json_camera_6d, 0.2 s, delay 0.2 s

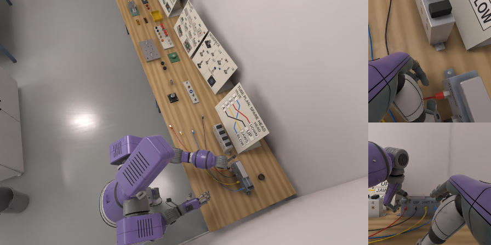R 89 434 1331, 43 -28 86, 85 -20 -49, 96, tips 15 -12 123, 21 106 124, 4 106 125, -13 107 122. L 301 307 1477, 55 65 53, 34 40 -85, 17, tips 17 -25 106, 18 -69 108, 6 -44 72, -10 -41 64. Base. Camera 1514, 2 -45 -89
{"right": {"position": [0.089, 0.434, 1.331], "rotation": [-0.313, -0.938, -0.151, 0.847, -0.203, -0.492], "gripper": 0.096, "thumb": [0.015, -0.012, 0.123], "index": [0.021, 0.106, 0.124], "middle": [0.004, 0.106, 0.125], "ring": [-0.013, 0.107, 0.122]}, "left": {"position": [0.301, 0.307, 1.477], "rotation": [0.766, -0.643, 0.000, 0.340, 0.404, -0.849], "gripper": 0.017, "thumb": [0.017, -0.025, 0.106], "index": [0.018, -0.069, 0.108], "middle": [0.006, -0.044, 0.072], "ring": [-0.010, -0.041, 0.064]}, "base": [0.000, 0.000, 0.000]}

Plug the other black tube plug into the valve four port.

{"right": {"position": [0.089, 0.434, 1.331], "rotation": [-0.312, -0.938, -0.151, 0.847, -0.203, -0.492], "gripper": 0.096, "thumb": [0.015, -0.012, 0.123], "index": [0.021, 0.106, 0.124], "middle": [0.004, 0.106, 0.125], "ring": [-0.013, 0.107, 0.122]}, "left": {"position": [0.257, 0.301, 1.443], "rotation": [0.754, -0.656, -0.026, 0.294, 0.373, -0.880], "gripper": 0.016, "thumb": [0.017, -0.025, 0.106], "index": [0.018, -0.069, 0.108], "middle": [0.006, -0.044, 0.074], "ring": [-0.010, -0.040, 0.066]}, "base": [0.000, 0.000, 0.000]}
